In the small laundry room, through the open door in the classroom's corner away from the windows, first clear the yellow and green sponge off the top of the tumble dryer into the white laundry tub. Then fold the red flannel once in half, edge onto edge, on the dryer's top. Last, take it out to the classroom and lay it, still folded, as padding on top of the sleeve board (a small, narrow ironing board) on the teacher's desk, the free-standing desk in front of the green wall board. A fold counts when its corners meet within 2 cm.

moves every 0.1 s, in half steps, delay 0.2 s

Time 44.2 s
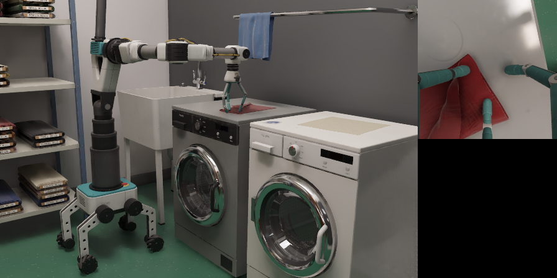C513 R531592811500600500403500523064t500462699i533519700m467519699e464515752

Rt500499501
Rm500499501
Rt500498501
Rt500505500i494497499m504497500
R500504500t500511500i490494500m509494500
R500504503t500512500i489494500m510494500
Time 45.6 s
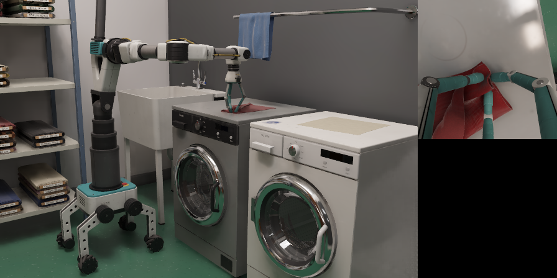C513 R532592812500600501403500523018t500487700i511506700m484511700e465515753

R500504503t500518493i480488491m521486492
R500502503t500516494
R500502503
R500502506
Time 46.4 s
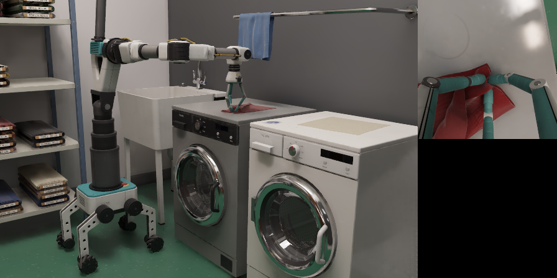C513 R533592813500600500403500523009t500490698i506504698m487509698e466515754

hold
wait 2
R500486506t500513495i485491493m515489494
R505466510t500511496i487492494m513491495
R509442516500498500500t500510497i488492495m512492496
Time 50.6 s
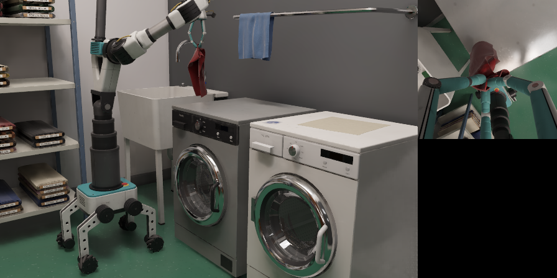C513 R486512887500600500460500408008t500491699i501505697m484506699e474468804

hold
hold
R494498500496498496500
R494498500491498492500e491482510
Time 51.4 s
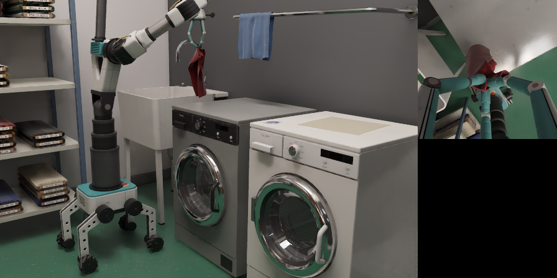C513 R486512887504600495460497408008t500491699i501505697m484506699e473465805

R492504506469500475500e466454556
R492504506469500475500e471464560
R492504506468500476500e475472561
R492508506468500476500
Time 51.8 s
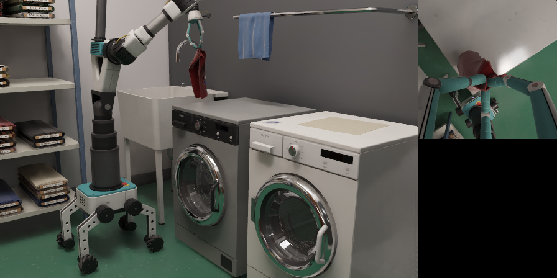C513 R486513887517596477459486410008t500491699i501505697m484506699e467457814

R492508506469500475500
R492508506469500475500
R492508506469500475500e464480567
R492508506468500476500e454474569
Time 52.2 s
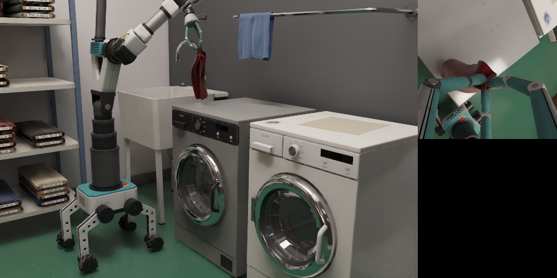C513 R487514886530587460456475414007t500491699i501505698m484506699e462452825

R492506506470500476500e455478565
R493504505473500479500e468488557
R495506503479500484500
R496504502484500488500
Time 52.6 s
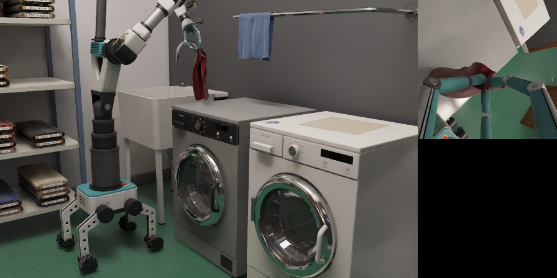C513 R487514887541573445452466419007t500491699i501505698m485506699e455448837

hold
hold
R496498499
hold
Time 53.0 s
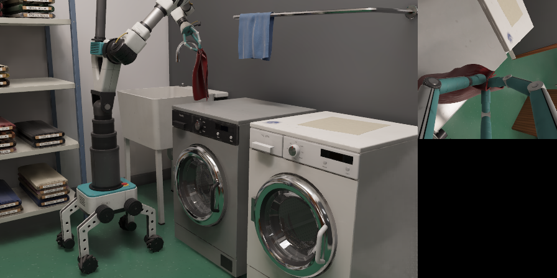C513 R487515886545565439450462422007t500491699i501505698m485506699e452447844

hold
hold
hold
hold
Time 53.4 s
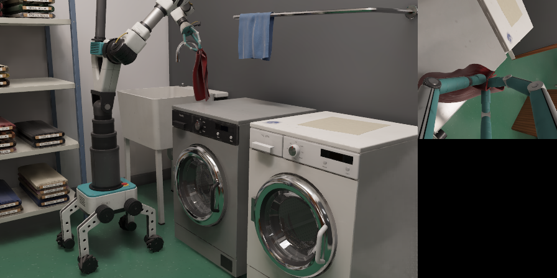C513 R487515886546565439450462422007t500491699i501505698m485506699e452447844

hold
hold
hold
hold
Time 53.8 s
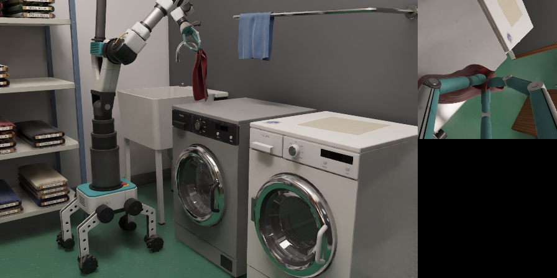C513 R487515886545565439450462422007t500491699i501505698m485506699e452447844

hold
hold
hold
hold
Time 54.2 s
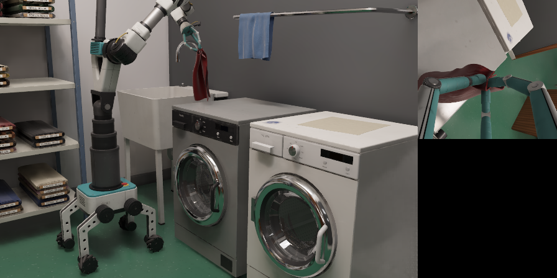C513 R487515886545565439450462422007t500491699i501505698m485506699e452447844

hold
hold
hold
hold
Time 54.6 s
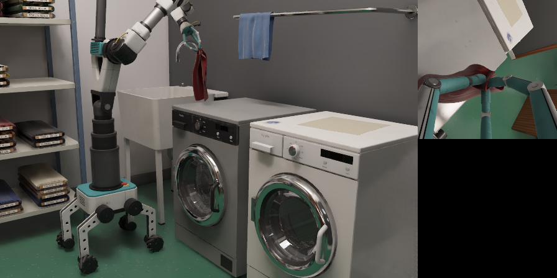C513 R487515886545565439450462422007t500491699i501505698m485506699e452447844

hold
hold
hold
hold
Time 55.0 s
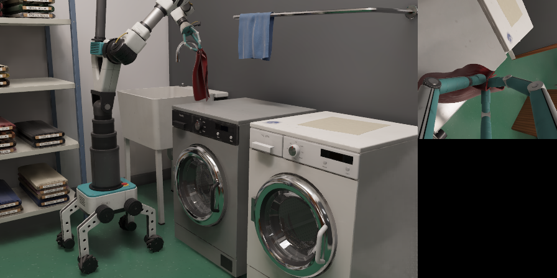C513 R487515886545565439450462422007t500491699i501505698m485506699e452447844

hold
hold
hold
hold
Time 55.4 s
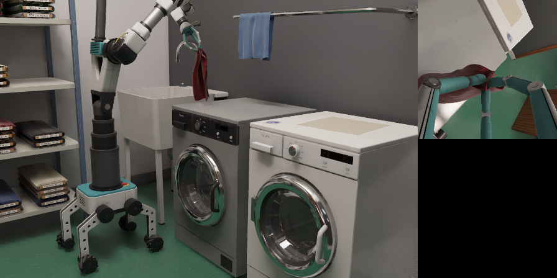C513 R487515886545565439450462422007t500491699i501505698m485506699e452447844

hold
hold
hold
hold
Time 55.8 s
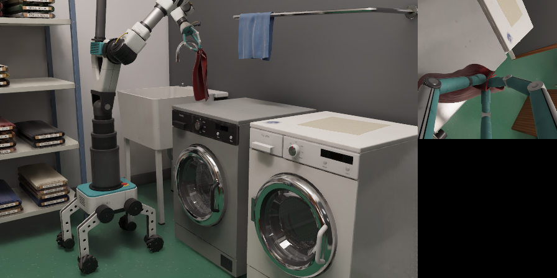C513 R487515886545565439450462422007t500491699i501505698m485506699e452447844

R497500500
R500514497
R505532491
R516550474501500501500
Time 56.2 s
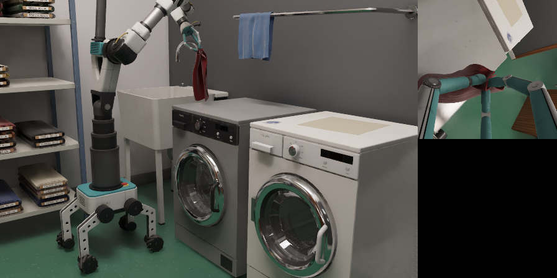C513 R487515886545565439450462422007t500491699i501505698m485506699e452447844

R524558455504500504500
R531560436509500505500
R533558425510500507500
R535556422512500508500e541520413
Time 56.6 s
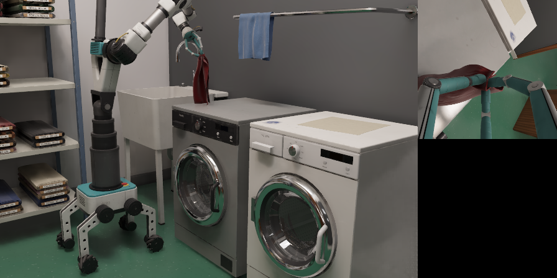C513 R490524881545566440450462422007t500491699i501505698m485506699e456450841

R538554421512500508500
R540550426515500511500
R543548431518500513500
R545546435521500516500
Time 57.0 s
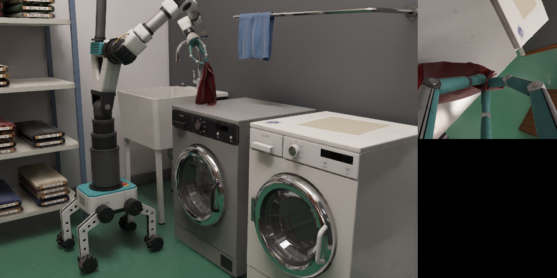C513 R496534868542572444452465419007t500491699i501505698m485506699e463453826

R548546438522500517500
R549546439522500517500e535568386
R550548438522500517500e532578386
R550548438522500517500e526586387
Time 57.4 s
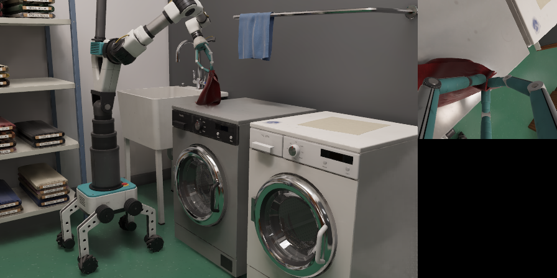C513 R504543858534582454455471416007t500491699i501505698m485506699e469460808

R550548438524500516500e521594390
R549546436524500516500
R549548436524500516500e505592402
R550548435522500517500e499592411
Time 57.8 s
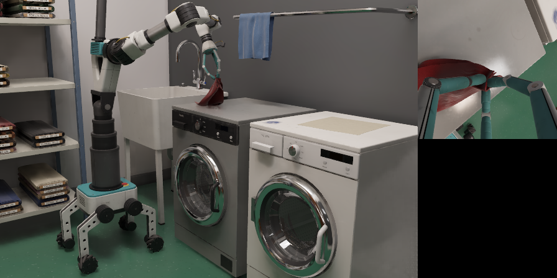C513 R513553848526590466457479412007t500491699i501505697m485506699e473473789

R550548438522500517500
R552548436524500516500
R549548436524500516500e485576433
R549548436524500516500
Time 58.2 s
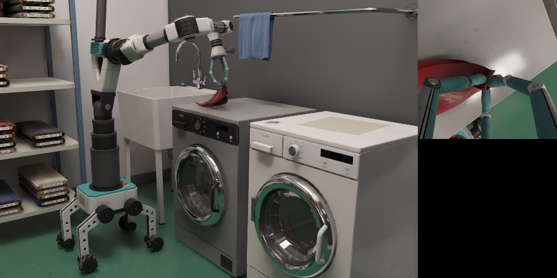C513 R521562837516596478459486410007t500491699i501505697m485506699e473488773

R550550435522500514500
R552550436521500513500
R549546439519500512500
R544544445513500509500
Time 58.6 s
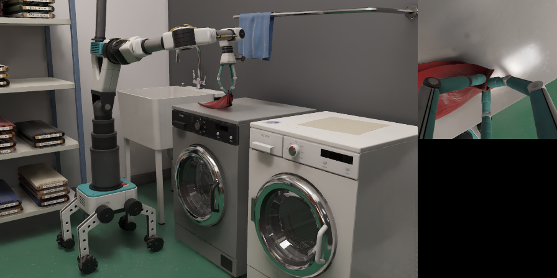C513 R529571827506599492460495408007t500491699i501504697m485506699e471500763

R538542451509500505500
R529544462
R520546472
R509546487
